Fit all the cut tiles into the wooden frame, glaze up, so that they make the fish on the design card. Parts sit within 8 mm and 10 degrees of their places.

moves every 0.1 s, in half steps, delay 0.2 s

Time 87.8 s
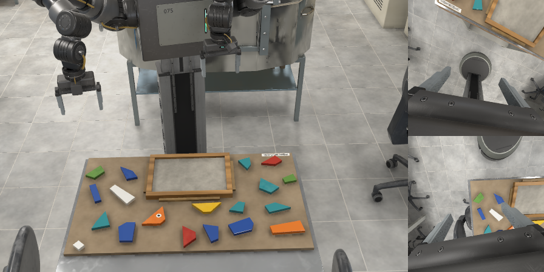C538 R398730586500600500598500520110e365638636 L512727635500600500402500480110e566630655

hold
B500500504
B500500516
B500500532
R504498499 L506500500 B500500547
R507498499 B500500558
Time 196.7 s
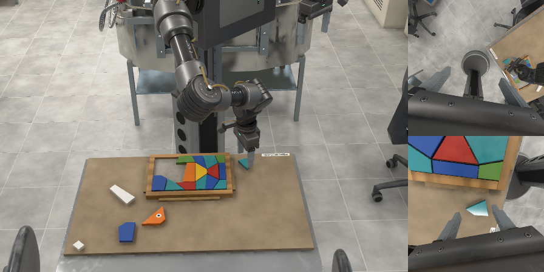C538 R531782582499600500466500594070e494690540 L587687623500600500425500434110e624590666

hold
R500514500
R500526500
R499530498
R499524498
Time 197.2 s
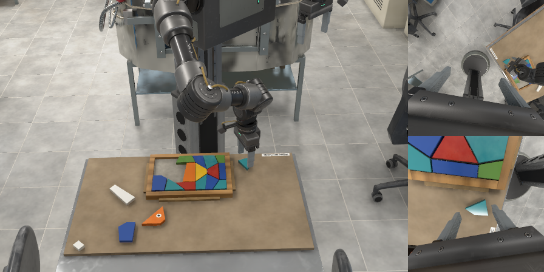C538 R532782582500600500466500594070e494691540 L587687623500600500425500434110e624590666

R500516500
R500508500499502498460
R500502500499502498460
R500500500500500500460
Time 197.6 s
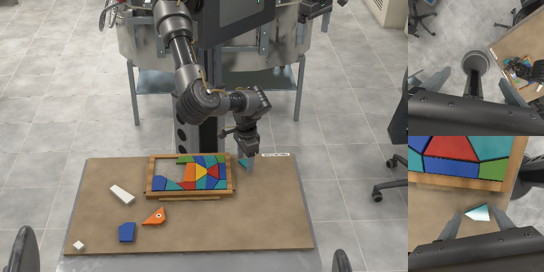C538 R531788582499600500466500594070e493694541 L586687623500600500425500434110e624590666

hold
hold
hold
hold
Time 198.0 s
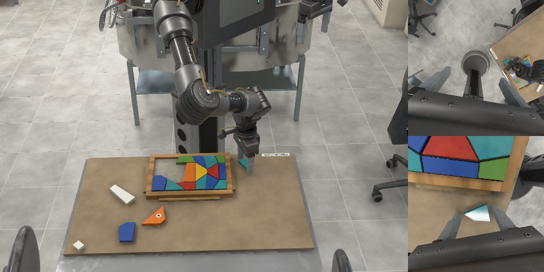C538 R531788582500600500466500594070e493694542 L586687623500600500425500434110e624590666

R500498500500500500460
R500496500500500500490
R500486500500500500490
R497474500500500500490
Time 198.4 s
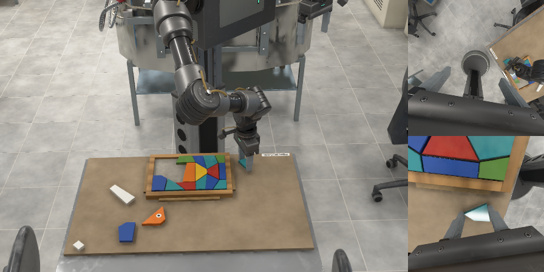C538 R531788582500600500466500594052e493694542 L586687623500600500425500434110e624590666

R487464501500502500500
R470460502500504500500e494462481
R442464503500508500500e476456476
R415472503500512500500e448466477
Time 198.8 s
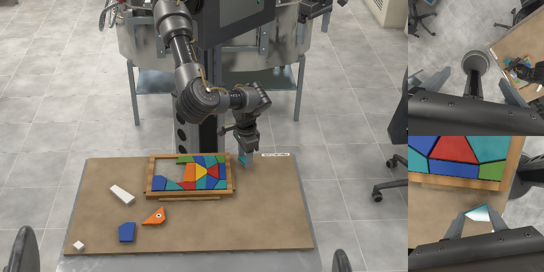C538 R531783582500600500466500594052e493692540 L587687623500600500425500434110e624590666

R391482503500516500500
R375488503500518500500
R365496504501520502500
R365500504501520502500
